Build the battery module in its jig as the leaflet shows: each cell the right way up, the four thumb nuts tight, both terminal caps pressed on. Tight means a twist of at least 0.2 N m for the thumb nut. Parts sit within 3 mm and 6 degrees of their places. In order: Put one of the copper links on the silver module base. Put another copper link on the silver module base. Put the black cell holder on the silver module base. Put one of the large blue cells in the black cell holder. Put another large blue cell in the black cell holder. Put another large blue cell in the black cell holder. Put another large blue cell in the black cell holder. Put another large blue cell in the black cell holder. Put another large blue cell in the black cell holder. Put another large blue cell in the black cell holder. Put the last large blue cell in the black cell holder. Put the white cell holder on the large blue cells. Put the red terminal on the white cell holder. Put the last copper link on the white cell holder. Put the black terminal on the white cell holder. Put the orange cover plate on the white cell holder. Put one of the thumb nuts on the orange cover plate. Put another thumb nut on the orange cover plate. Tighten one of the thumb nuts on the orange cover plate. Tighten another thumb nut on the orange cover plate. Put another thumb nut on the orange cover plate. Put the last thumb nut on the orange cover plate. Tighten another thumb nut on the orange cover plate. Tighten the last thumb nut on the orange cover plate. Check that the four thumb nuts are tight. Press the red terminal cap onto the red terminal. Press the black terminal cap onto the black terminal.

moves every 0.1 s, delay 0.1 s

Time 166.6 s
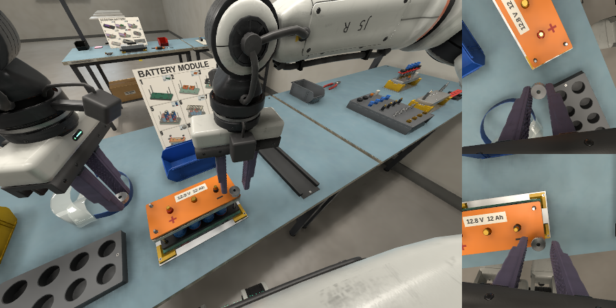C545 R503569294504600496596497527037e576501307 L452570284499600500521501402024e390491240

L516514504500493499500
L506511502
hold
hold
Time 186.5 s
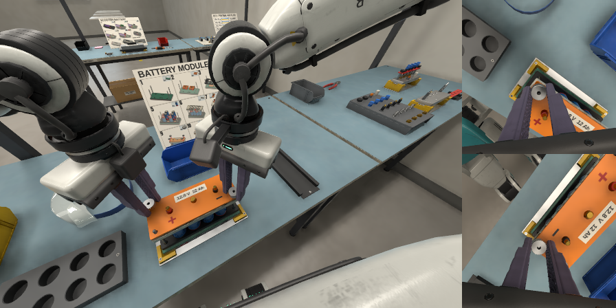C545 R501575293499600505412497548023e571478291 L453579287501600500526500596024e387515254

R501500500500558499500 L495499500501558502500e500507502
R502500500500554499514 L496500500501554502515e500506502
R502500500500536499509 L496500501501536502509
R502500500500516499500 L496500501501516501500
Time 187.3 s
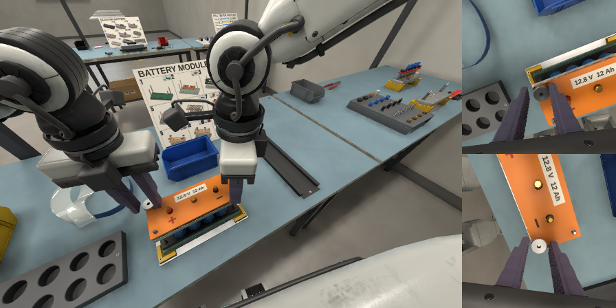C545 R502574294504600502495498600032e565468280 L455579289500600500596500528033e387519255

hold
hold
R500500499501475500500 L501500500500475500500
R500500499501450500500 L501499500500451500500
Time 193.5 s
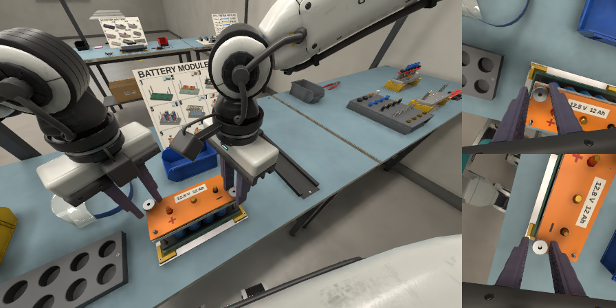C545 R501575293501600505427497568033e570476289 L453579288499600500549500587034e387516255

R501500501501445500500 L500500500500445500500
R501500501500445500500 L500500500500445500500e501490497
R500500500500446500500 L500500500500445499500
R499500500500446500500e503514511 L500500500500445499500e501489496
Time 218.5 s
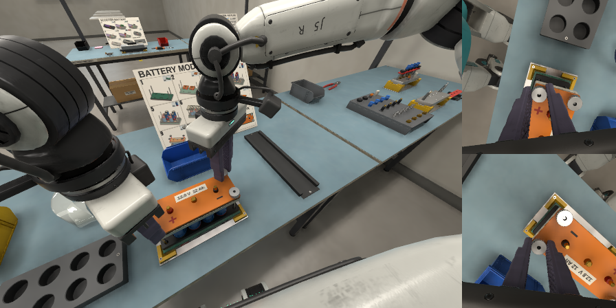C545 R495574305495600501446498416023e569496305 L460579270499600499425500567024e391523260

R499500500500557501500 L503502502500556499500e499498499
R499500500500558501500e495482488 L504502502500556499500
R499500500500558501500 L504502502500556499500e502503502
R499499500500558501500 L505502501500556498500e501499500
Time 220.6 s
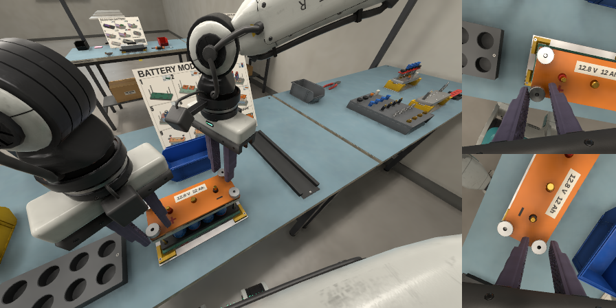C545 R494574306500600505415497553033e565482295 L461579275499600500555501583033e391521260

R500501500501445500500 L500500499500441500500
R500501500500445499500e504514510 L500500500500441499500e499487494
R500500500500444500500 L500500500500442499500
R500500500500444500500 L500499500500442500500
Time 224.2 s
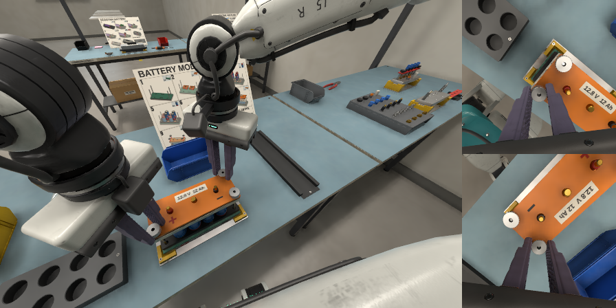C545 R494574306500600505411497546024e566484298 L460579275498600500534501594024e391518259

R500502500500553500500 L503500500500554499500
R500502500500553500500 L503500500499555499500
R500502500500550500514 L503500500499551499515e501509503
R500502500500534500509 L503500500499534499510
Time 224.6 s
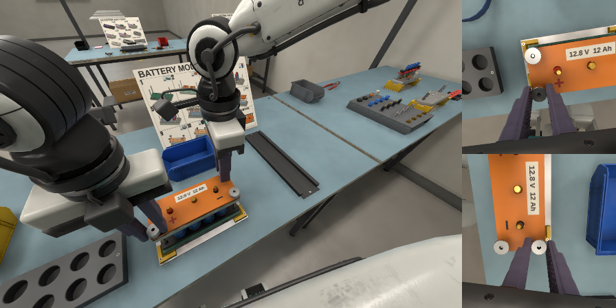C545 R495574307504600504472497596024e562478292 L463579276499600501591501541024e391524260

R500502500500516500500 L503500500500517500500e501498501
hold
R501499500 L502500500500502499500
hold
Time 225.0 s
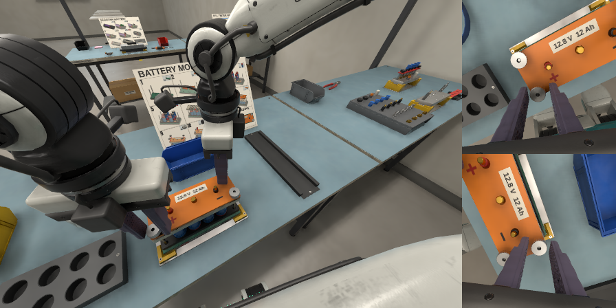C545 R495575307504600503495497600033e560475289 L464578277499600501598501518034e391523261

hold
hold
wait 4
L501500499
hold
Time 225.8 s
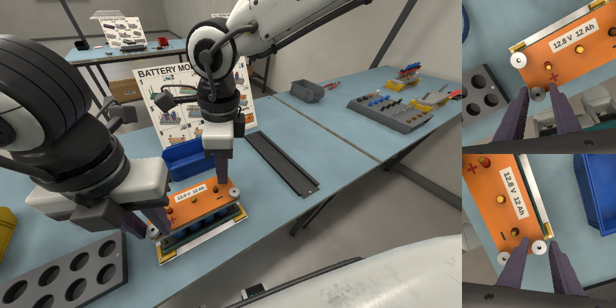C545 R495575307504600503495497600033e560475289 L464579276500600501598500518034e391524260

hold
hold
R499500500500476500500 L500500501500475500500
R499500499500451500500 L500499501500450500500e499487496
R500500499500443500500 L500499500499442500500
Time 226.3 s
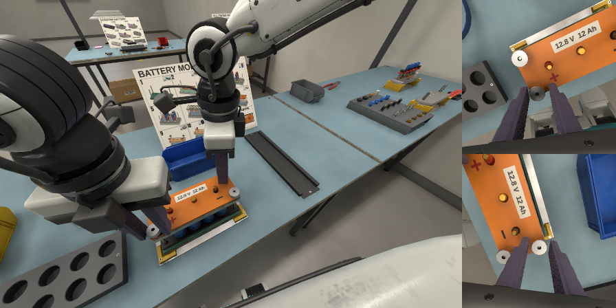C545 R494575307504600504480497598033e561476290 L464578276500600501595500532034e391523260

R500500499500442500500 L500500500499442500500
R500500500500442500500e508515514 L500500500500442500500
R500500501501442500500 L500500500500442500500
R500499500501442500500 L500500499500442500500e499485494
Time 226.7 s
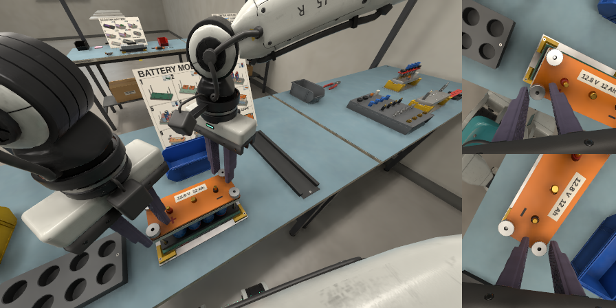C545 R494574306500600505417497556033e566484298 L461578275499600499545501589034e391517259

R500500499500442500500 L500500500500441500500
R500500500500443500500 L500500500500441500500
R500500500500443500500e503514509 L500500500500442500500
R500500500500442500500 L500500500500442500500
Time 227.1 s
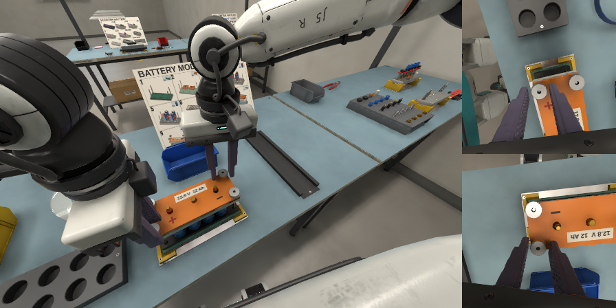C545 R494574305495600504408497461033e568491303 L460578271500600499448501586034e391511256

R500500500500442500500 L500499500500442500500e501484493
R500500500500442500500 L500499500500442500500
R500500500501442500500 L500500500500441500500
R500500500501442500500e501511506 L500500500500441500500
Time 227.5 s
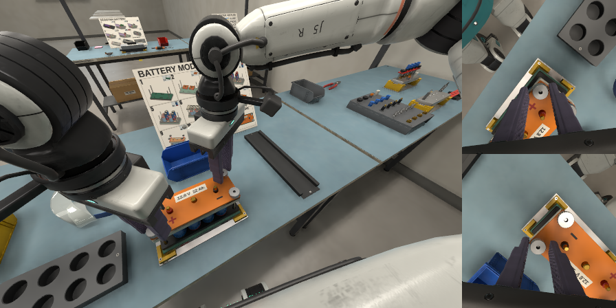C545 R495574305494600499472497404033e570498307 L463578269500600499401501514034e391505254

R500500500500442499500 L500500500500442500500
R500500500500442499500 L500500500500442500500
R500500500500447500479e501511504 L500500500500446500479e505484492
R500500500500467500500 L500499500500467500500
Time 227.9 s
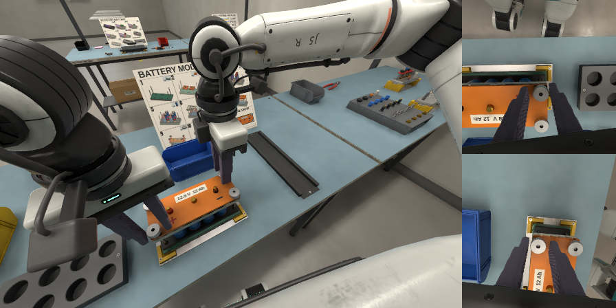C545 R496574306498600496557498418033e570504309 L466579269501600500427501431034e393499251

L500499500500489500500
L500500500500498500500
R500500500500500500500 L501500502
hold
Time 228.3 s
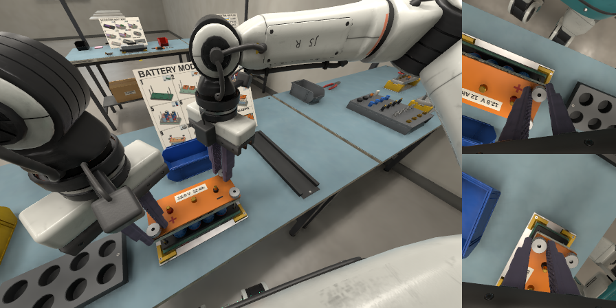C545 R496574306499600495578498438024e570505310 L467578269501600500451500413024e394496250

R501500500500504500500 L501500502500505500500
R501501500500524500500 L501500502500525500500
R501501501499546500500 L501500502501547500500
R501501501499556500500e500487494 L501500502501557500500
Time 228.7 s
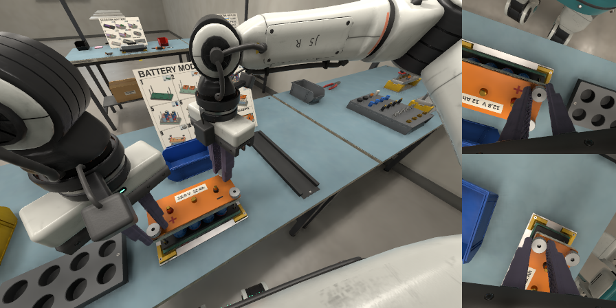C545 R496574306498600496568498427024e570505310 L466578269501600500438500421023e393497250

R501501501500559500500 L501500503500559499500
R501501500500558500500 L502500503500559499500e497514506
R501501500500558500500 L502500503501558499500
R501501499500558500500e497485493 L503500503501558499500
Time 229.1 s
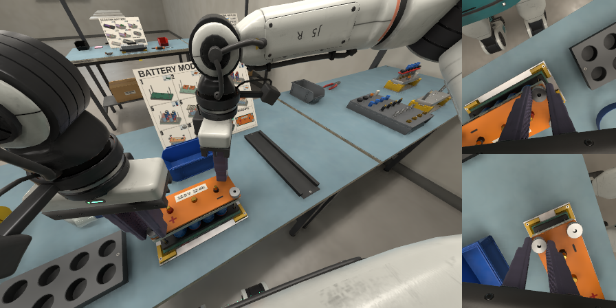C545 R495574306495600498498498400024e570499307 L463578268501600498401500485023e392504253

R501501499499557500500 L504500503501559499500
R501501498499557500500 L505500503501559499500
R501501498499558500500e496483489 L505501502501559498500
R500501498500558501500 L505501502501559498500
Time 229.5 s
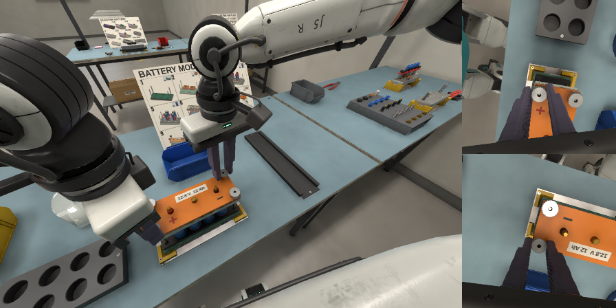C545 R495574306495600503416498446024e569493304 L460578270498600498433500574023e391510256

R500501497500557501500 L505501501500559498500e500513505
R500501497499557501500 L505501501500559498500e499512504
R499501497499558501500 L505501501500559498500e499514504
R499501498499558501500 L505501501499559498500e499514504
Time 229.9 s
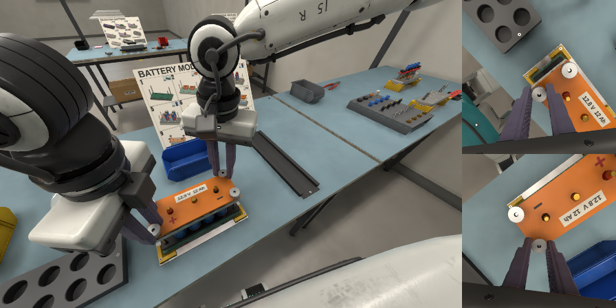C545 R495574306499600506405497531024e567485299 L459578274497600500514501599023e391515258

R499501498499557501500 L505501500499559498500
R498501498500557501500 L505500500499559498500
R498501498500554501514 L504500499499556499514
R497501499500536501509 L504500499499538499510
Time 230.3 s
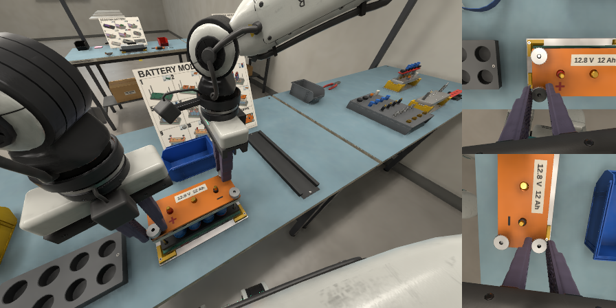C545 R495574307504600504464497593024e563478292 L462578276498600501585501552023e391521259

R497501500500516501500 L503500498499518499500
R497501500500505501500 L503500498499507499500
hold
hold
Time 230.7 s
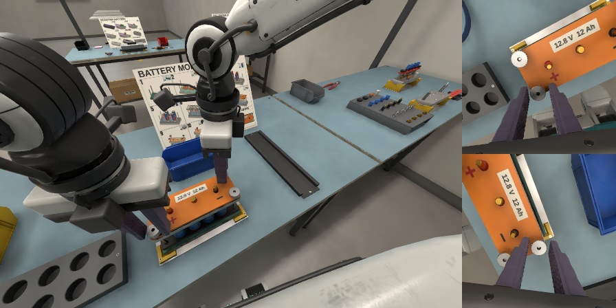C545 R494574307505600503498497600033e560475289 L464578276499600501598501519033e391524261

R500500500500500500500
hold
hold
R500500500500475500500 L500500501500475500500
R500500499500450500500 L500500501500450500500e498488496
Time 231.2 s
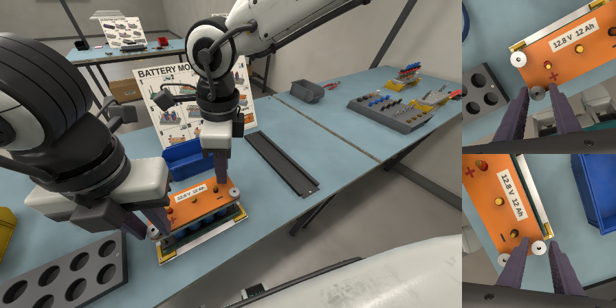C545 R494575307504600503498497600033e560475289 L464578276500600500598500518033e391524261

R500500500500442500500 L500500500500442500500
R500500500501442500500 L500500499500442500500
R500500501500442500500 L500500499500442500500e499486495
R501500501500442500500e507516512 L500499500500442500500
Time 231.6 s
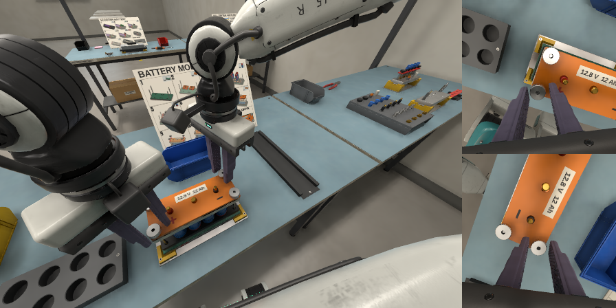C545 R494575306500600506419497558033e565482296 L461579275499600500544501590033e391519259

R500500500500442500500 L500499500500442500500
R500500499500442500500 L501500500500442499500
R500500500500442500500 L500500500500441499500
R500500500501442500500e504514508 L500500500500441500500e500485494
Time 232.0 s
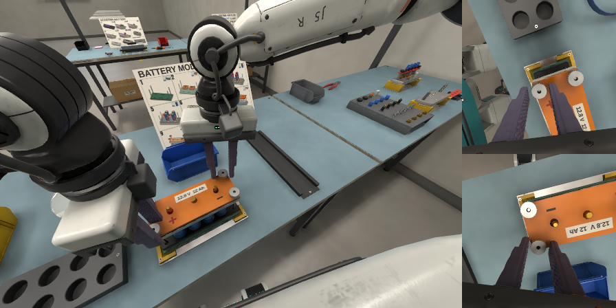C545 R494574305496600504404497473033e568490302 L461578272500600499458501591033e391513257

R500499499501442500500 L500500500500442500500
R500499500500441500500 L500500500500442500500
R500500501500442500500e502514508 L500500500500442500500e502485494
R500500500500442500500 L500500500500442500500
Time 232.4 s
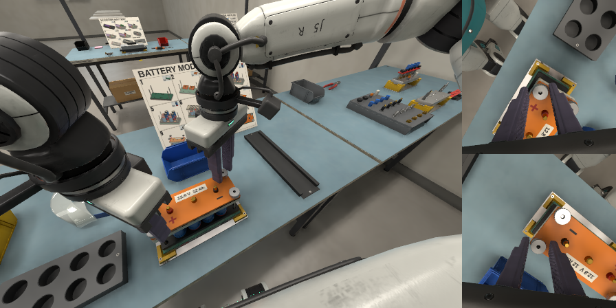C545 R495574305494600500461498408033e570497306 L462578269501600499403501524033e391507255

R500500500500441500500 L500499500500442500500
R501500501500442499500e501512505 L500499500500441500500
R501500501500442499500 L500500500500441500500e504483492
R500500499500446500479 L500500499500446500479
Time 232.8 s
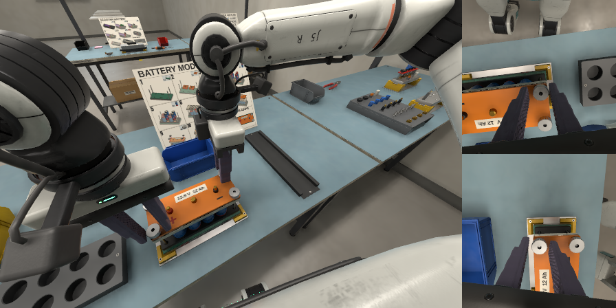C545 R496574306496600496537498407033e570502309 L465578269501600500414501448033e392500252

R499500500500466500500 L500500500500467500500
L500500500499489500500
hold
hold
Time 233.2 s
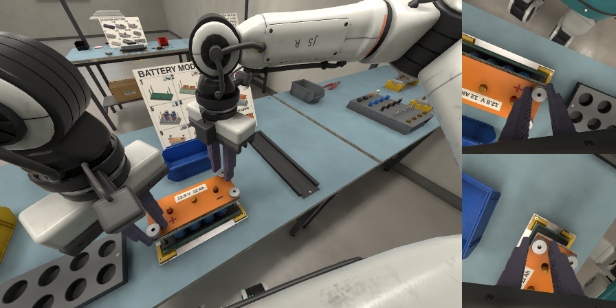C545 R496574306499600495578497438024e570506310 L467578269501600500452500413024e394496250

R500500500 L501499501501500500500
R500500500500504501500 L501499501501504500500
R500501500500524501500 L501500501500525500500
R500501500500546500500e500490496 L500500501500547499500
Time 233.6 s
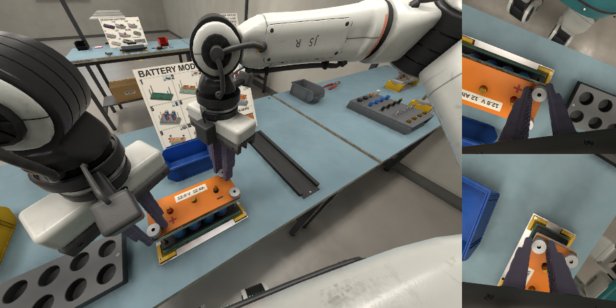C545 R496574306498600495574498432024e570506310 L467578269501600500445500416024e394496250

R500500500500556500500 L500500502500556499500
R500500500500558500500 L501500502501558499500e496515506
R500500499500558500500 L501500503501559499500
R500500499500557500500e498484492 L502500503501559499500
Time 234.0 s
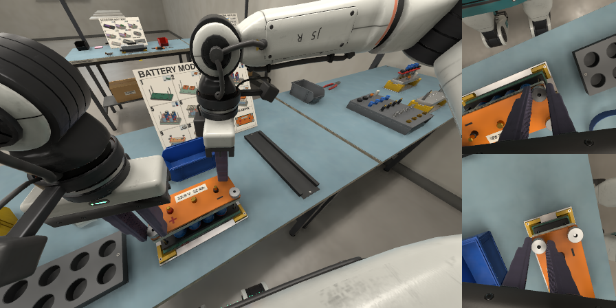C545 R496574306495600498498498400024e570501308 L463578268500600499401500484024e392503253

R500500499500557500500 L502500503501558499500
R500500499500558500500 L503500503501558499500e499512505
R500500499500558500500 L503500503500559499500
R500500499500557500500e496483490 L504500503500559498500
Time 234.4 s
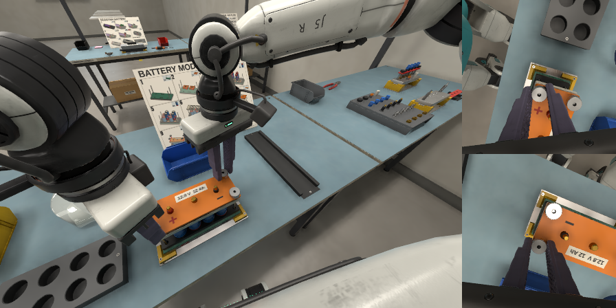C545 R495574305495600502429498430024e569495305 L460578269499600499418500557024e391508255

R500501499500557501500 L504500502500559498500
R500501499500558501500 L504500502500559498500
R500501499499558501500 L504500501500559498500e499514504
R500501499499557501500 L504500501500559498500e499511503
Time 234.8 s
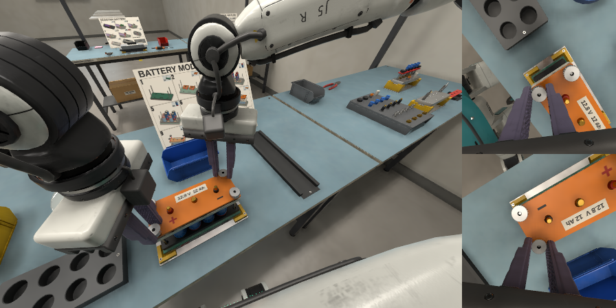C545 R494574306498600506402497521024e568488300 L459578273498600499504501600024e391515258

R500501499500557500500 L504500500500559498500
R500501499500558500500e489481483 L504500500499559498500
R500501499500558500500 L504500499499559499500
R499501499500554500515 L503500499499555499515
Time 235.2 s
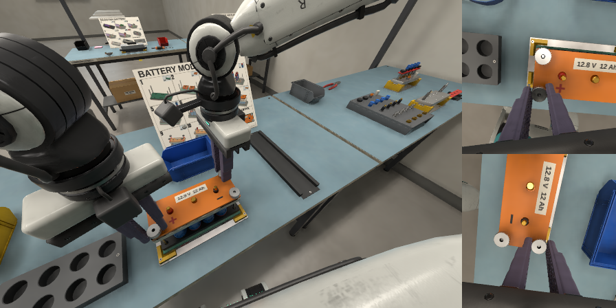C545 R494574307503600505454497589024e564480294 L462578276499600500579501561024e391520259

R499501499500536500509 L503500499499537499510
R499501499500516500500 L502500499500518499500
R500501500500505500500
hold
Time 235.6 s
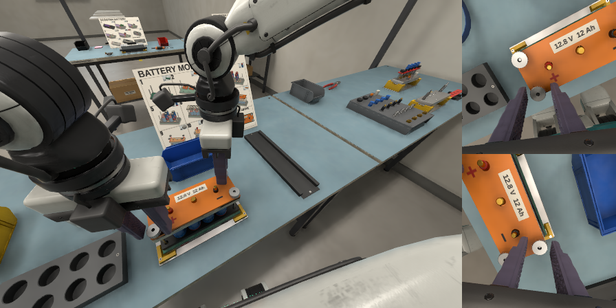C545 R494574307505600503498497600032e560475289 L464578276500600501598500519039e391524261

hold
hold
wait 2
R500500500500477500500 L500500500499477500500e500492498
R500500500500453500500 L500500500499454500500
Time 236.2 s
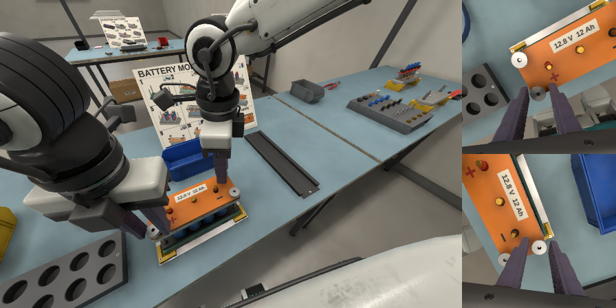C545 R494574307505600503498497600033e560475289 L464578276500600501598500519034e391524260

R500500500500445500500 L501500500500446500500
R500500500500445500500 L501501499500445500500
R500500500500446500500 L500500499500445500500e500487496
R500500500500446500500 L500500500500445500500
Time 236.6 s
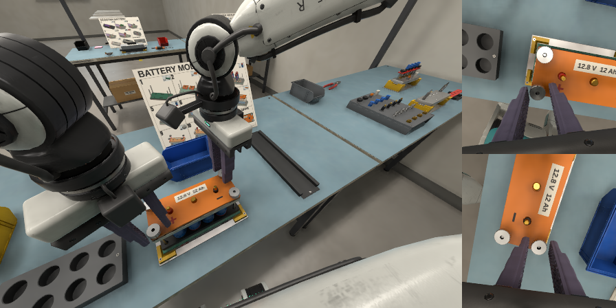C545 R494574306502600505436497577033e565482296 L462578276499600500566500575034e391519259

R500500500500445500500 L501500500500445500500
R500500500500445500500e505514509 L500500500500445500500e500487495
R500500500501445500500 L500500501500445500500
R500500500501445500500 L500500500500445499500
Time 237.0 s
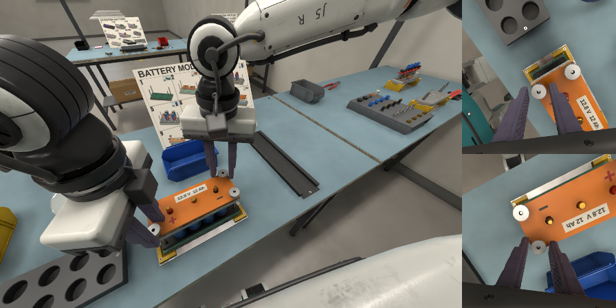C545 R494574305497600504400497494033e568489301 L460578272499600499478501598034e391514257

R500501500500445500500 L500500500500445500500
R500500500500445500500e502513508 L500500500500445500500e501485495
R501500500500446500500 L501500500500445500500
R501500500500445500500 L500500499500445500500
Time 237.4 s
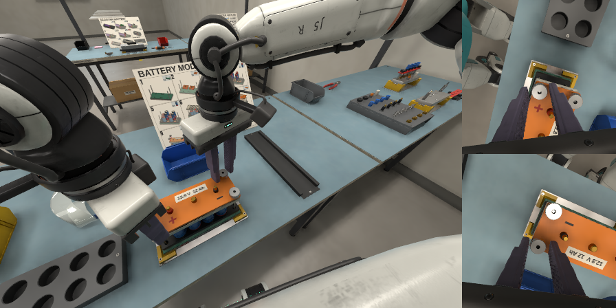C545 R495574305494600501438497421033e569496305 L462579270500600499412501548034e391508255

R500501500500445499500 L500500500500445500500
R499501500500445500500e500510505 L500500500500445500500e503485493
R500501500500445500500 L500500500500445500500
R501500499500445500500 L501499500500445500500
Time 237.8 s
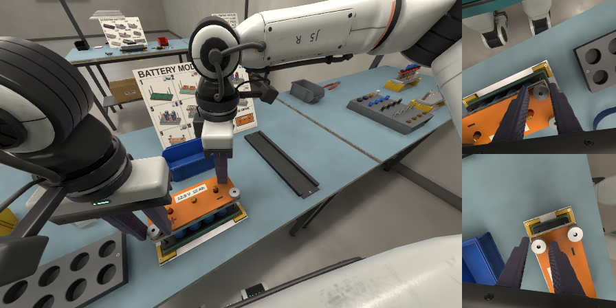C545 R496575305495600497507498400033e570502308 L464579268501600499403501477034e392502253

R501500500500445500500 L501499500500445500500
R500501500500449500479 L500500500500449500479e505484493
R500501500501469500500 L500500500500469500500
R500500500501490500500 L500500500500490500500
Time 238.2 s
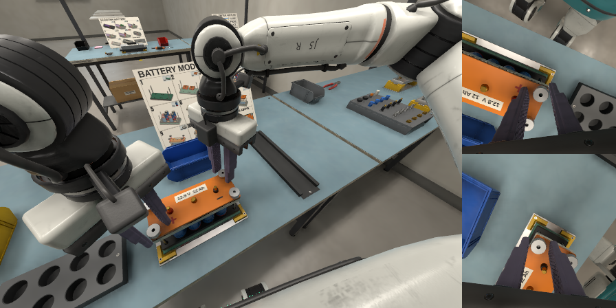C545 R496575306499600495584498446033e571507311 L467579270501600500460501408034e394496250

hold
L500500500500500500500
hold
R500500500499504499500 L500500501500504500500
